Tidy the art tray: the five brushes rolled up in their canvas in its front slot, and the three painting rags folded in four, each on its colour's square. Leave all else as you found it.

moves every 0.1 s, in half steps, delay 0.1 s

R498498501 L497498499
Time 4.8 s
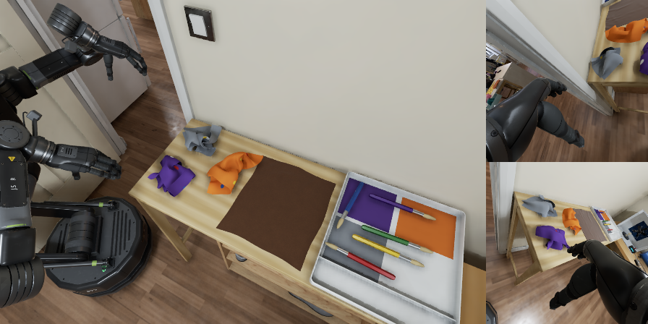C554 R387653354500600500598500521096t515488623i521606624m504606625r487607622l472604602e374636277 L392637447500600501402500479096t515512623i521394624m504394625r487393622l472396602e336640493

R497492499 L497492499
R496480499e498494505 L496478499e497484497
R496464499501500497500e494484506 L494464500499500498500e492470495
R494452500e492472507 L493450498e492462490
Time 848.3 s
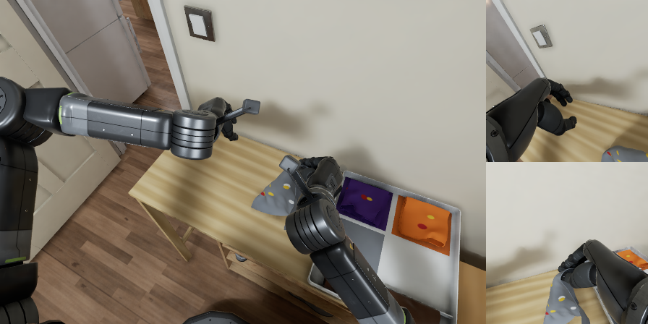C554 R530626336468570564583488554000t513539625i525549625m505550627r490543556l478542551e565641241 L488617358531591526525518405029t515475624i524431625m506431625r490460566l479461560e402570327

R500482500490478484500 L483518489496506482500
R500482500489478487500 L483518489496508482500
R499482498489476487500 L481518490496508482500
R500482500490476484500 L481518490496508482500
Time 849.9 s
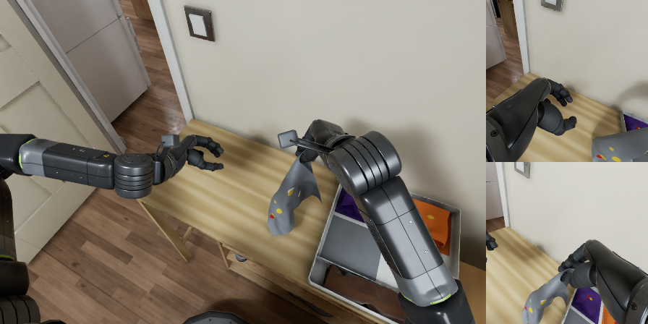C554 R528614336475595520521485597000t513539625i524549625m505550627r490543556l478542551e570618248 L479633347575565510517495402029t515475624i524431625m506431625r490460566l479461560e369593325

R494486500502472493500 L512516468495490485500
R493486498502472495500 L513516470495490485500
R493486498501472496500 L511516471495490485500e525532510
R494486500500472494500 L511514473493488488500e519546512
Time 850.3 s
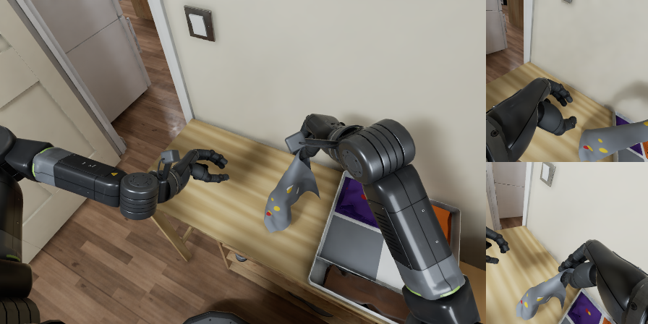C554 R527612336476596515499484599000t513539625i524549625m505550627r490543556l478542551e569616249 L482636341581557514524489404029t515475624i524431625m506431625r490460566l479461560e373597327

R492486501502472493500 L511514471493488488500e523552511
R492486501502472493500 L513514470495490485500e526552508
R494486500500472494500 L513516470495490485500e528550507
R494486500500474494500 L511516473495490485500e529554502
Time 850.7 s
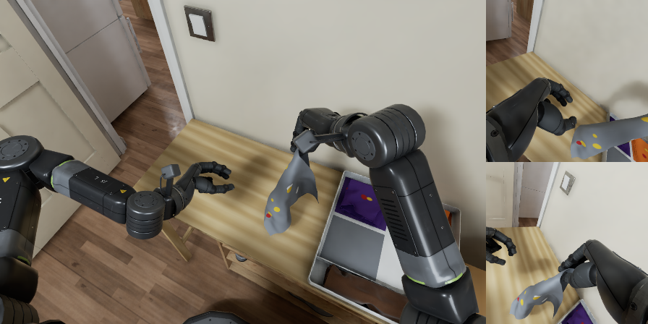C554 R525609337478597510477484596000t513539625i525549625m505549627r490543556l478542551e568613251 L484639336585549518530481407029t515475624i524431625m506431625r490460566l479461560e378607329

R494490500501476496500 L511514473495490487500e525566499
R496490499501478496500 L509512478496492489500e521570493
R495492498501482496500 L507510483497494491500e514556491
R497492497501488497500 L504506488497494492500e511536494
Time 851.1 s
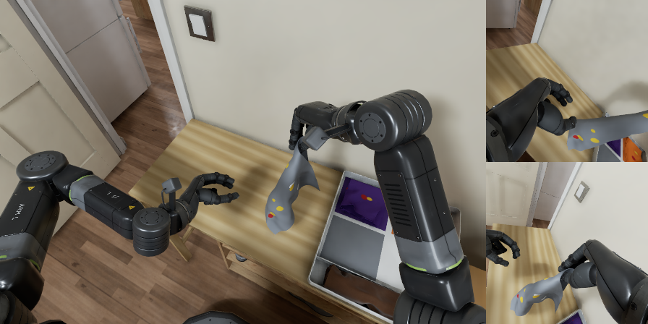C554 R524607337480598507460486590000t513539625i525549625m505549627r490543556l478542551e566611255 L487642331588542522535475410029t515475624i524431625m506431625r490460566l479461560e383621329

R499494496 Le505518496
L501500496
hold
hold
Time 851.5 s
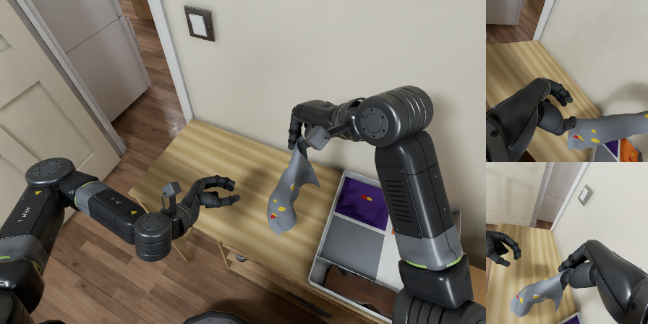C554 R524607337481598507457486589000t513539625i525549625m505549627r490543556l478542551e565610255 L487643330589540524536473411029t515475624i524431625m506431625r490460566l479461560e385626328

hold
hold
L501498497
hold
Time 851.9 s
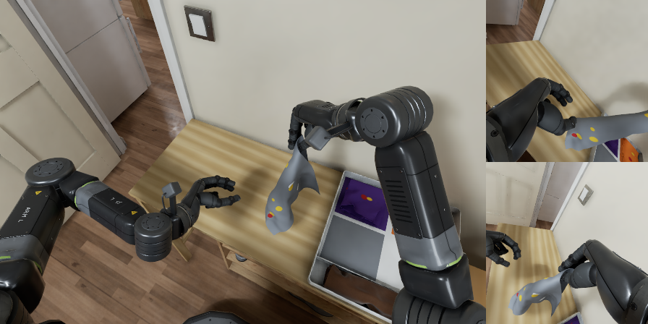C554 R524607337481598507457486589000t513539625i525549625m505549627r490543556l478542551e565610255 L487643330589540524536473411029t515475624i524431625m506431625r490460566l479461560e385626328

L501498497
hold
hold
hold
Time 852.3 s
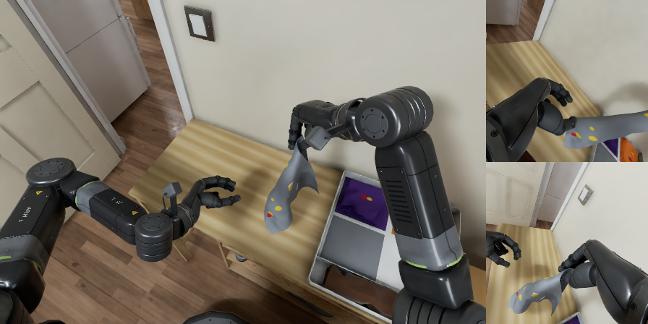C554 R524607337481598507457486589000t513539625i525549625m505549627r490543556l478542551e565610255 L487643330589540524536473411029t515475624i524431625m506431625r490460566l479461560e385626328

hold
hold
hold
hold
